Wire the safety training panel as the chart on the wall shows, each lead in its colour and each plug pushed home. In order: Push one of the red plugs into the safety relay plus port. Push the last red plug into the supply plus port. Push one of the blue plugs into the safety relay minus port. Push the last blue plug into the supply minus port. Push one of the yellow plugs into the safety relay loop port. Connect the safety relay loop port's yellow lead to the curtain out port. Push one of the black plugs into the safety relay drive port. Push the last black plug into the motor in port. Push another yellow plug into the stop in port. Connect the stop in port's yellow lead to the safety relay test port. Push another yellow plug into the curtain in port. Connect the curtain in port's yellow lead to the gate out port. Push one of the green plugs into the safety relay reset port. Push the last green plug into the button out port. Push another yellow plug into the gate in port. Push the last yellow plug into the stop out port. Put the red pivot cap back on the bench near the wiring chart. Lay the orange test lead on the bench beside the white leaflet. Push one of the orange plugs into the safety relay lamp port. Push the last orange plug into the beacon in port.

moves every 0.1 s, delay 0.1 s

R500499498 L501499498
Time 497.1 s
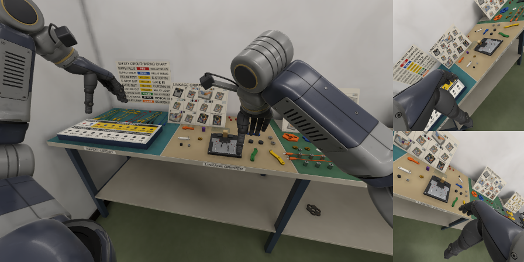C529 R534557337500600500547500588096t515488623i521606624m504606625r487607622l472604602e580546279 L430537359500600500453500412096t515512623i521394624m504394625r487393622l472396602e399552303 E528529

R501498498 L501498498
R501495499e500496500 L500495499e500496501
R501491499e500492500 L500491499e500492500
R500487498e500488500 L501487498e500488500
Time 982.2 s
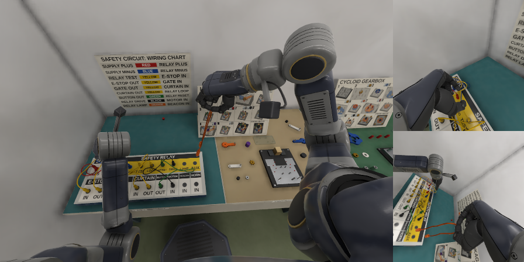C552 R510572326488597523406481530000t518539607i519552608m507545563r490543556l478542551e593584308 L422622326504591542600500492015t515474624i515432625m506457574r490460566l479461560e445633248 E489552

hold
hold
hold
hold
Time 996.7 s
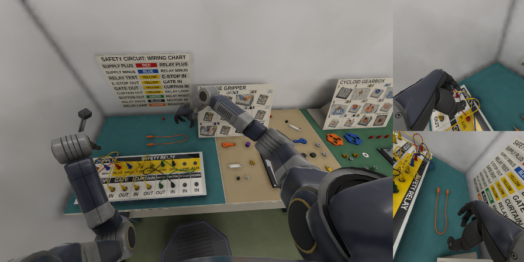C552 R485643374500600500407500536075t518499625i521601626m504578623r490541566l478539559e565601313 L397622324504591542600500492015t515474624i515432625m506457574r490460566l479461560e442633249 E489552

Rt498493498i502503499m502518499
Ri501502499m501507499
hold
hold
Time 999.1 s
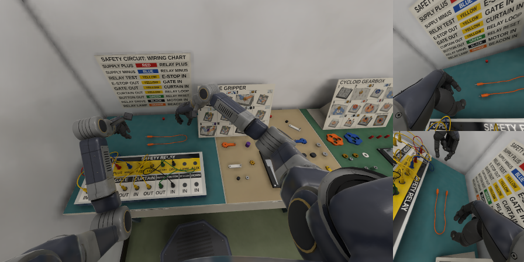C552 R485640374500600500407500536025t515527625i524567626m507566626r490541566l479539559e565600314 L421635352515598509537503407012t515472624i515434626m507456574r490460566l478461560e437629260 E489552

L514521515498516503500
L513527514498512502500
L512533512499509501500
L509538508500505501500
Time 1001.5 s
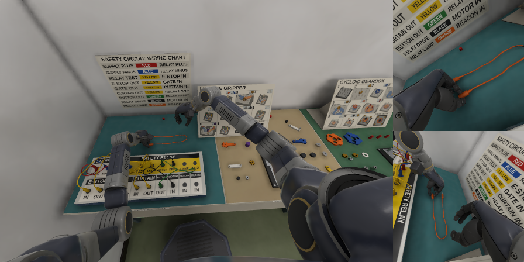C552 R482639373488599493416494554025t515527625i524567626m507566626r490541566l478539559e565604311 L430674363512599501510500400003t515468626i516443627m507456575r490460566l478461560e438629260 E489552

R482495489495514507500 Lt501489496i502510496m500500497r500500497l501500497
R478494486495514507500 Li501507496m500500497r500500497
R476494484495514508500e495508496 Lm500500497r500500497l501500497
R474493484495514508500 Lm500500497r500500497
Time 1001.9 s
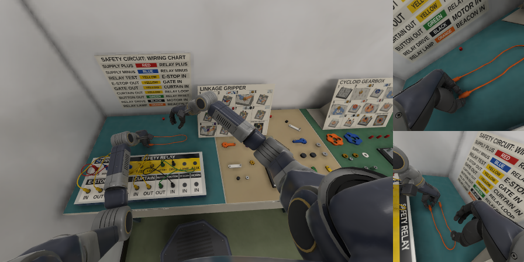C552 R474637368476597489429490570025t515527625i524567626m507566626r490541566l478539559e564608308 L430674363512599501510500400002t515468625i516445626m507456571r490460563l479461557e438629260 E489552

R473493483494513507500 L500502498
R472493483494513508500 L500495498500499499500m500500497r500500497l500500498
R472494482495514508500 L500485498500500497500
R473493482495514507500 L500473497501501493500i501509497m500500497r500499497l500500498
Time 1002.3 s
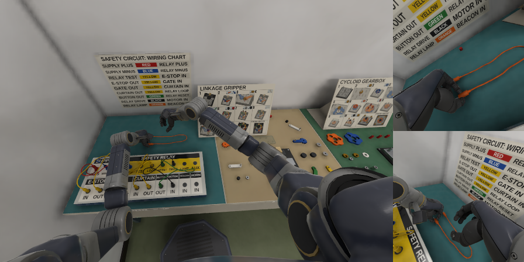C552 R459633359461591488449490585025t515527625i524567626m507566626r490541566l479539559e558612305 L431672362514599501510500400002t515466624i516443625m507456568r490460560l479461554e438629259 E489552

R476493483494514508500 L499466496501500488500
R479495485494514508500 L500466495501500484500t501491498m500500497l500499498
R482496487495514508500 L501469494502501483500t502490497m500500497r499499499
R486498489495514508500 L502473494502501483500l500499499
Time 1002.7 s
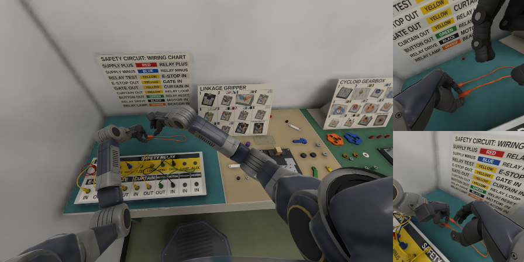C552 R450631354449586489467492594025t515527625i524566626m507566626r490541566l479539559e553615303 L431659361532595503509500400002t515466624i516443626m507456565r490459558l479460552e437628261 E489552

R490499491494514507500 L503477493501501483500m500499498r500499499l500499499
R494500494494514507500e492506492 L504483491501502483500t501492498i501508498m500499499r500499499
R497502496495513507500e495506492 L504488490501501482500t501495499i501506499m500500501r500499500l500499500
R499501498497508505500 L504494490501501482500m500501503r500500501l500500502
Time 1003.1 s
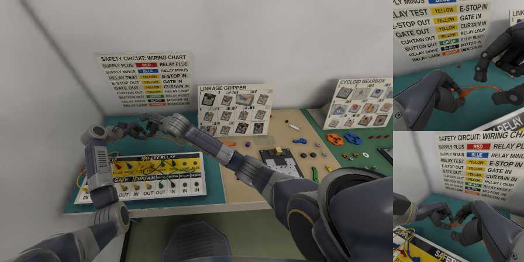C552 R446631351438578494489498599025t515527625i524566626m507566626r490541566l479539559e548619298 L433649358556583504507500400002t515466624i516443626m507455563r490458557l478459551e435628261 E489552

L504498491501501484500i501506498m500501504r500500502
R501499499 L503499494501501491500r500500502l501501502
L501499498501500497500
L501499499
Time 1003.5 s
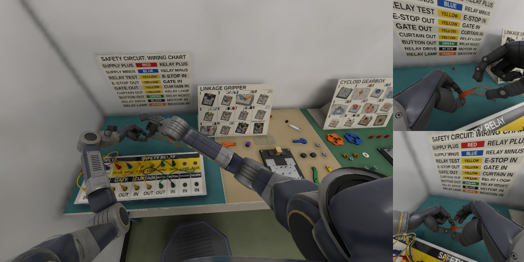C552 R445631351436576496493500600025t515527625i524566626m507566626r490541566l479539559e548621296 L435648355570571505506500400002t515467625i516443626m507456567r490458559l478460553e435629260 E489552

hold
Lm500500501r500501501l500500501
hold
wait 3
R499504505
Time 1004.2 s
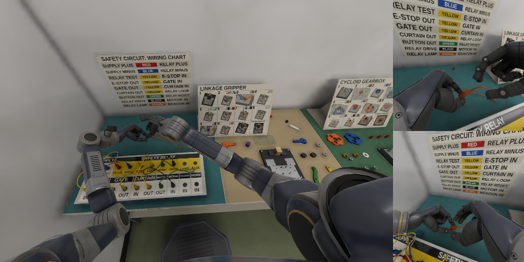C552 R445631351436576496493500600025t515527625i524566626m507566626r490541566l479539559e548621296 L435648355570571505507500400002t515467625i516443626m507456568r490459560l478460555e435629260 E489552

R498510510
R498513509 L501500499
R498514506
R497517502
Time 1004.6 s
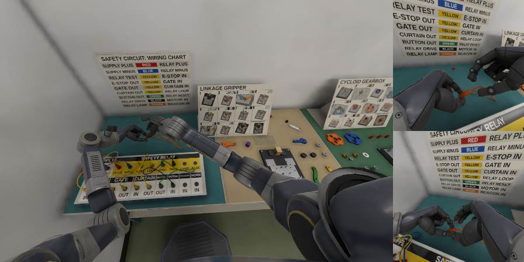C552 R444636355436577495493500600025t515527625i524566626m507566626r490541566l479539559e547620297 L435648355570571505507500400002t515467625i516443626m507456568r490459560l478460555e435629260 E489552

R496518499
R495516498 L501499499
R495513498t500505500i500495500m500495500
R497508499t500506500i500494500m500494500
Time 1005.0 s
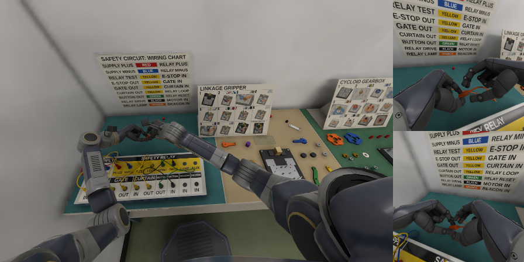C552 R441644355436577495493500600023t515528625i524566626m507565626r490541566l479539559e545621295 L435648355570571505507500400002t515467625i516443626m507456568r490459560l478460555e435629260 E489552

R498503499i500494500m500494500
Rt500505500i500494500m500494500
Rt500505500i500494500m500494500
R501499499500499500500t500505499i500493499m499499499
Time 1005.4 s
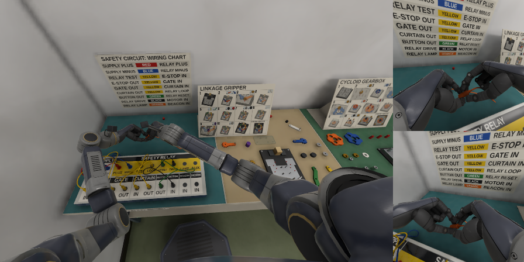C552 R441645355436577496493500600010t515534625i524559626m507559626r490541566l479539559e545621295 L435648355570571505507500400002t515467625i516443626m507456568r490459560l478460555e435629260 E489552

Rt500501500i500493500
Ri500494500
Ri499493499
Rt500505498i499496498m500497499
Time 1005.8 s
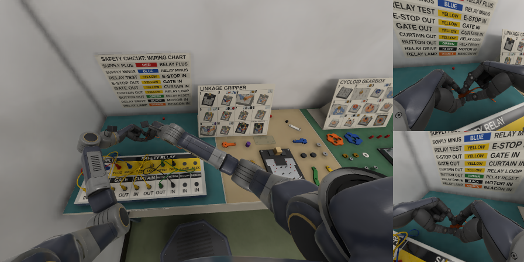C552 R441645355436577495492500600006t515535625i525552626m506559625r490541566l479539559e545621295 L435648355570571505507500400003t515467625i516443626m507456568r490459560l478460555e435629260 E489552

Rt500510497i498495498m500495498r500500498l500500499
Rt501514495i498496498m500493497r500500497l501500497
Rt501513496
Rr500500497l501501497
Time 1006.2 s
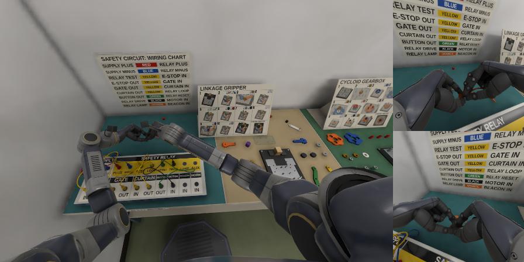C552 R441645355436577495492500600000t515537624i522545624m506559625r490540563l479539557e545621295 L435648355570571505507500400003t515467625i516443626m507456568r490459560l478460555e435629260 E489552

Rr500500497
Rl500500498
R502499499r500500497l500500498
hold
Rr500501497l500501498
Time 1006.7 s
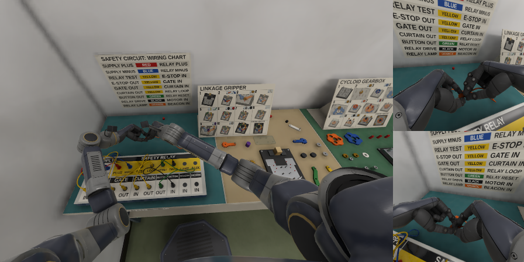C552 R441645355436577495492500600000t515537624i522545624m506559625r490540560l479540554e545621295 L435648355570571505507500400003t515467625i516443626m507456568r490459560l478460555e435629260 E489552

hold
hold
Rt501506498i500499500m500496499
Rt500501500i500501500m500499500r500499501l500500501
Rt500498500i500502501m500501500
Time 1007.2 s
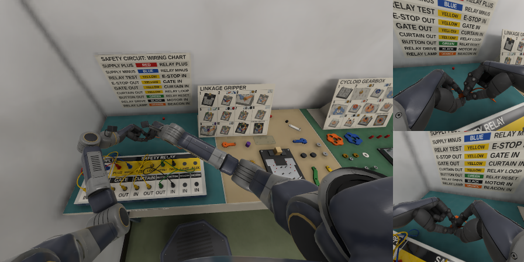C552 R441645355436577495492500600001t515536624i522546624m506560626r490541558l478541552e545621295 L435648355570571505507500400003t515467625i516443626m507456568r490459560l478460555e435629260 E489552

Rt500497500i500503501m500503499
Rt500497500i501507502m500504499
Rt500493500i501513501m500508500r500500502l500499501
Ri501521501m500508500l501498503
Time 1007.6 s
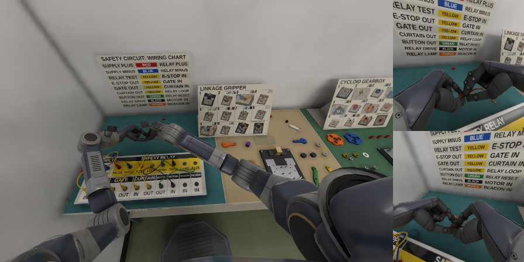C552 R441645355436577495492500600007t514533624i522548625m506563625r490540559l478541553e545621295 L435648355570571505507500400002t516467625i516443626m507456568r490459560l478460555e435629260 E489552

R501500499t501495500i501518497m500504500r500501504
Ri501513499m500498500r500500504l501499503
Ri501503500m500497500r500500504l500500502
Ri500499502l500500502
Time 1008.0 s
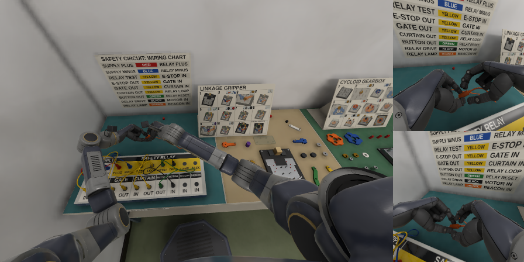C552 R441645355436577495492500600025t515528624i524569624m506568625r490540563l479539557e545621295 L435648355570571505507500400002t516467625i516443626m507456568r490459560l478460555e435629260 E489552

R502500499r500500502l500500502
hold
R502500499l500500501
R502500499t500504500i500495500m500496500
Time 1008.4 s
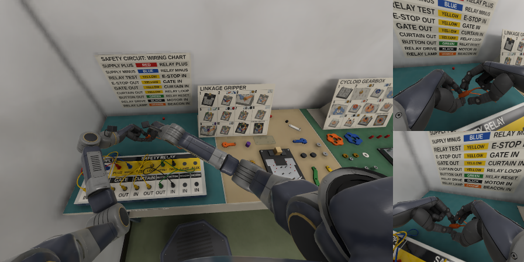C552 R441645355436577495492500600024t515527624i523567626m506567625r490540566l479539559e545621295 L435648355570571505507500400002t516467625i516443626m507456568r490459560l478460555e435629260 E489552

Rt500505500i500494500m500495500 L501499499
Rt500505500i500493500m500495500
Rt500504500i500493500m500495500
Rt500504500i500493500m500495500
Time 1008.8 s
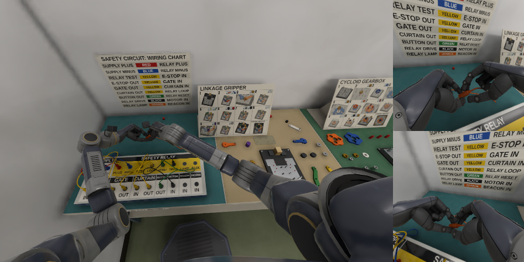C552 R442646355436577495492500600014t515532624i524560626m506561625r490540566l479539559e546622295 L435648355570571505507500400002t516467625i516443626m507456568r490459560l478460555e435629260 E489552

Rt500504500i500493499m500495500
Rt500504500i500499499m500495500
Rt500503499i499496499m500499499
Rt501509497i499494498m500496498r500500499l500500499
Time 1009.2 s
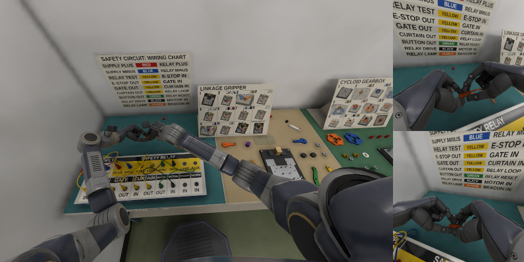C552 R442645355436577495492500600007t515535625i524556626m506557626r490540566l479539559e546622295 L435648355570571505507500400002t515467625i516443626m507456568r490459560l478460555e435629260 E489552

Rt501512496i498491498m500495497r500500497l501500497
hold
Ri498492497m499494497r500500497l501501497
Rr500500497l501501497
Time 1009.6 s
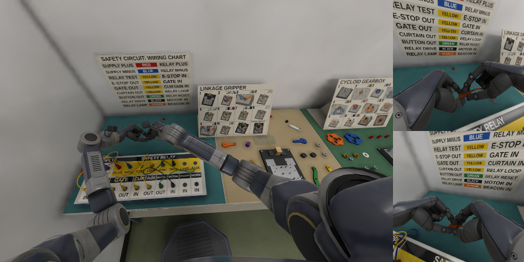C552 R442645355436577495492500600005t515536624i524554626m507557625r491540563l479539557e546622295 L435648355570571505507500400003t515467625i516443626m507456568r490459560l478460555e435629260 E489552

Rt501512496
Rr499500497l500500498
hold
Rr500501497l500500498
hold
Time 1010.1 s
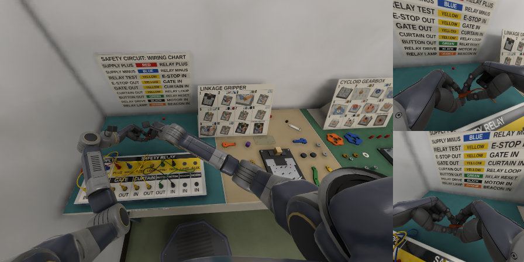C552 R442645355436576495492500600004t515536624i524554626m506557625r490541558l479540553e546622295 L435648355570571505507500400003t515467625i516443626m507456568r490459560l478460555e435629260 E489552

hold
Rr499501499l500501499 Lt501497499i500502499
Lt499500500i500500501
Lt500501500i500498500
Rr500501499l500501499 Lt500503500i500497500
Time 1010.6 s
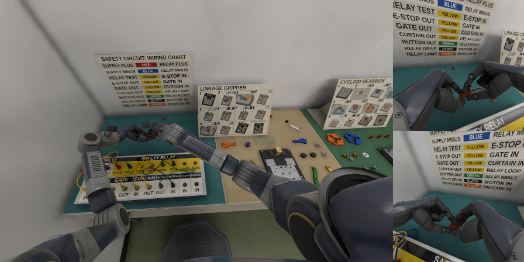C552 R442646355436577495492500600004t515536624i524553626m505557625r490542557l479541551e546622295 L435648355570571505507500400004t515468625i516442627m507456568r490459560l478460555e435629260 E489552

Lt500504500i499496499
Lt500506500i499492500m500500502r500500502l500500501
Lt500503500m500501503l500500502
Lt500501500m500501504l500500503
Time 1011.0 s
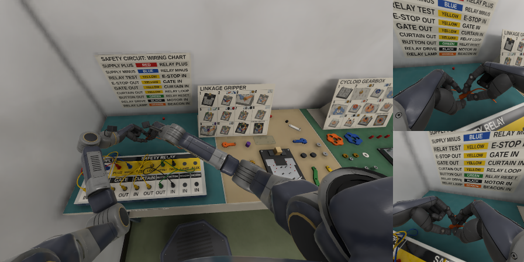C552 R442646355436577495492500600004t515536624i524553625m505557625r490542556l478542551e546622295 L435648355570571505507500400013t515474625i515436626m507456570r490459562l478460556e435629260 E489552

Lr500500502l500500502
Lt500499500m499500502r500500502l500500502
Lm499500502r500500502
Lr500500502
L499498499m500499501
L497495499i500500499m500499501r500500502l501501501
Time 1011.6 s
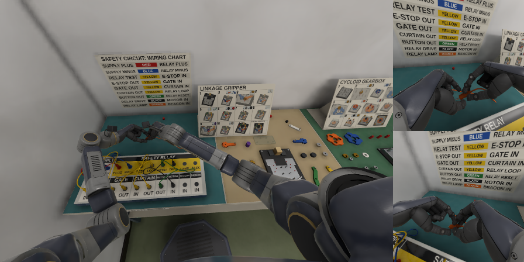C552 R442646355436577495492500600004t515536624i524553625m505557625r490542556l478542551e546622295 L435648355570571505507500400012t515473625i515434626m506457574r490459565l478460558e435629260 E489552

R505497498500501498500 L493491498r500501501
R511492495500502493500 L488486498
R518490490499503488500e502495506 L489487500500501504500
R524490485499504485500i498493497r500501500e503495506 L496492504499502511500
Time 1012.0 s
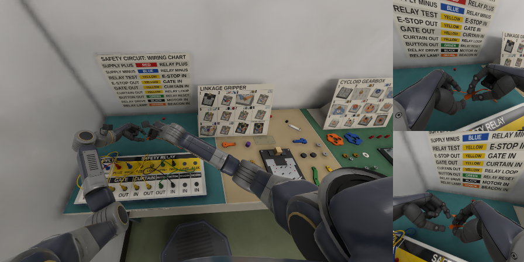C552 R444644354440580496494500600004t515536624i524553625m505557625r490542556l478542551e546621295 L432644355570571505507500400012t515473625i515434625m506456574r490460566l479461559e434628261 E489552

R529491481499505484500t501513495i498492497m500493497 L500496511499502516500
R533493478499505483500t501515495i498491497 L501497519500502518500
R535495476499505482500t501516495m500492497 L500498526500502518500
R535496475498504482500 L499499530500502518500
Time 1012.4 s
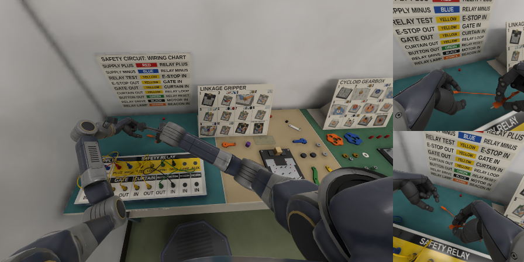C552 R459641346463593499502502600003t515537624i524552625m506557625r490543556l478542551e548621295 L429643362551586502503501400013t515473625i515434625m506456574r490460566l479461559e431624269 E489552

R534497475498504483500m500491496 L498502530500502518500
R533499476499505482500e501498503 L499506527500501518500
R530501478499505482500 L500513520500501517500
R525503481498505482500 L502521511500502516500
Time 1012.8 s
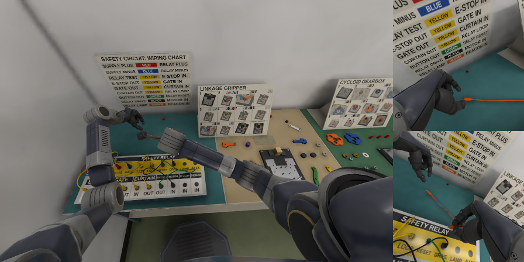C552 R474640335488599499510502599002t514537624i524552625m506557626r490543556l478542551e548621295 L427646375526597500500500400013t515472625i515434625m506456574r490460566l479461559e430618277 E489552

R520507485498504482500 L502519504500501512500
R515511488499504482500 L502509500501500506500
R511516491499504485500t502513495i498494497m500492496
R507521494499503490500t502510497i498495498m500493497 L500499499500500500500
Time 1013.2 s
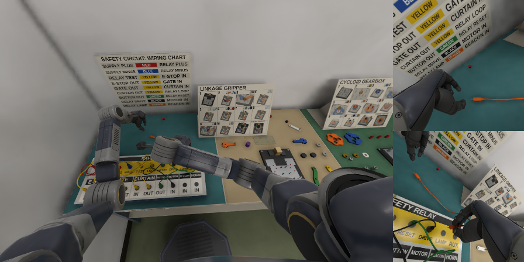C552 R483644330511599497517501599002t514537624i524552625m506557626r490543556l478542551e545620296 L427652377512599500499500400013t515472625i515434625m506456574r490460566l479461559e431618276 E489552

R505523496
R502520498500500498500
R501513499e502501499
hold
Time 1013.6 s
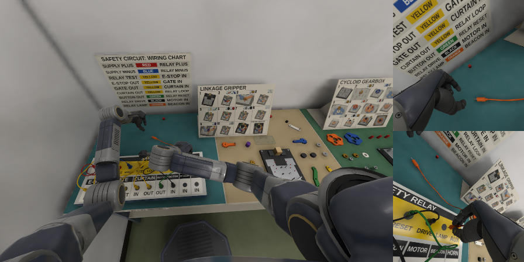C552 R485653328521598496519500598003t515536624i523552626m506557626r490543556l478542551e545622294 L427652377512599500499500400013t515472625i515434625m506456574r490460566l479461559e432618276 E489552

R501500499
hold
hold
hold
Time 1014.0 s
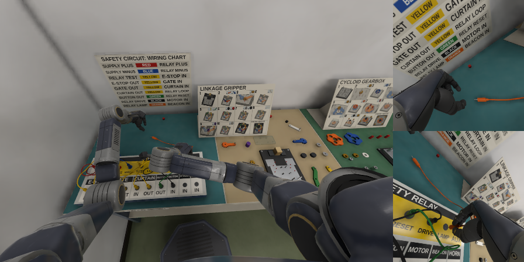C552 R485654328521598496519500598003t515536624i523552626m506557626r490543556l478542551e545622294 L427652377512599500499500400013t515472625i515434625m506456574r490460566l479461559e432618276 E489552

R499501499
R497502499500500499500
R496503499501500498500
R497503499501500498500
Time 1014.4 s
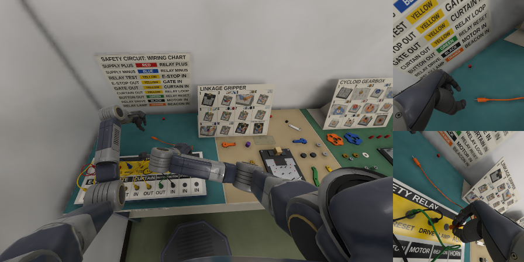C552 R484655328522598496519500598003t515536624i523552626m506557626r490543556l478542551e544622295 L427652377512599500499500400013t515472625i515434625m506456574r490460566l479461559e431618276 E489552

R500503500
R503503501500500499500
R505503501
R504502500
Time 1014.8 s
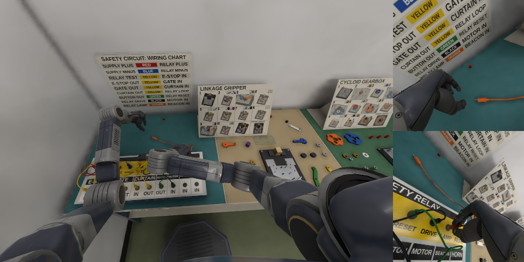C552 R484657329524597497519499598003t515536624i523552626m506557626r490543556l478542551e543621295 L427652377512599500499500400013t515472625i515434625m506456574r490460566l479461559e432618276 E489552

R502502499
R501502499
R500502499
hold
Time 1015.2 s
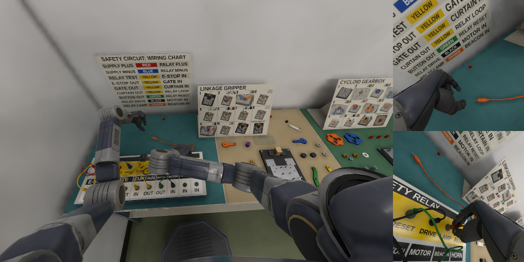C552 R485657329524597497519498598003t515536624i523552625m506557626r490543556l478542551e544622294 L427652377512599500499500400013t515472625i515434625m506456574r490460566l479461559e432618277 E489552

R500501499t503513495i499494497m500492496
Rt503515495i499493497
Rt503516494i498492497m499491495
hold
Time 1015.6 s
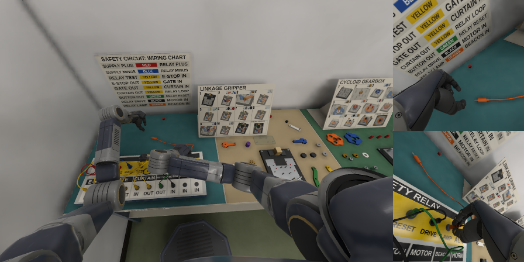C552 R484658329524597497519498598003t515536624i524552625m507557625r490543556l478542551e544622294 L427652377512599500499500400013t515472625i515434625m506456574r490460566l479461559e432618277 E489552

R501501498t502515495i498493497 L501499499500501500500
R501503498t502514495m500492496 L502498499500507500500
R502504499 L504499498500514500500
R502506499t502513496i498495498m500493497 L508505498500517500500
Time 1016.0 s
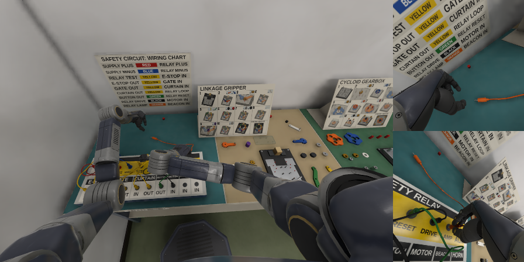C552 R484658329524597497519498598002t515537624i524551625m506556625r490543556l478542551e544622294 L427652377512599499494500400013t515472625i515434625m506456574r490460566l479461559e431618277 E489552

R502507498 L511512497500517499500
R501505499t502512496 L512517497500517499500
Rt502509497i499496499m500495498 L512521497500516499500
R501501499t501503499i500499499m500498499 L511523498500513500500
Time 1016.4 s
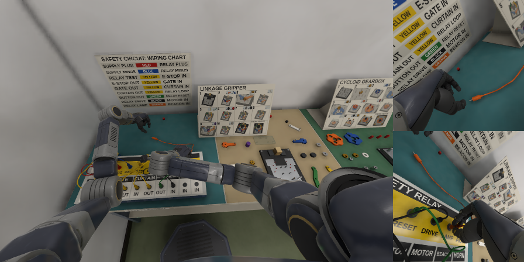C552 R484659329524597497519498598002t515536624i524552625m506556625r490543556l478542551e544622294 L431657376512599495468500405013t515472625i515434625m506456574r490460566l479461559e430616280 E489552

R501498499t500499500i500501500m500501500 L508525498500509500500
R502494498t500498500i500502500m500502500 L505522498
R503490497t500497500i500503500m500503500 L502516498501501500500
R502492498t500497500i500503500m500503500 L501508498
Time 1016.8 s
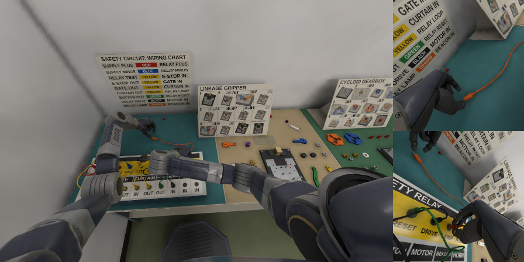C552 R485658328524597497519499598007t515534624i525554625m506558625r490543556l478542551e544622294 L435668375512599494455500411013t515472625i515434625m506456574r490460566l479461559e430614281 E489552

Rt500499500m500502500
hold
Rt500505500i499496500m501496500r500497510l501497509
Ri499495500
